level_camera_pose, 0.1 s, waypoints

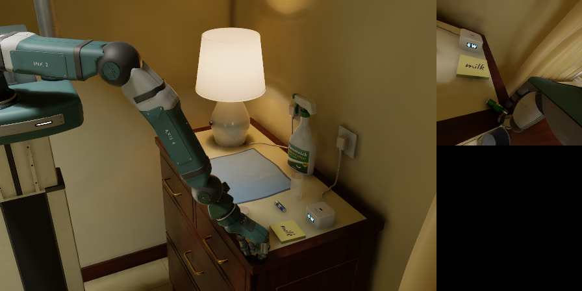R 89 813 915, 4 99 15, 92 2 -39, 10, tips 15 29 124, 15 65 126, 6 43 74. Camera 828, 0 47 88, 100 1 0
R522703479504599515592502461010t500500500i500500500m500500500

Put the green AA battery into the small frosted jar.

R522704479504599515592502462003t500504500i500495500
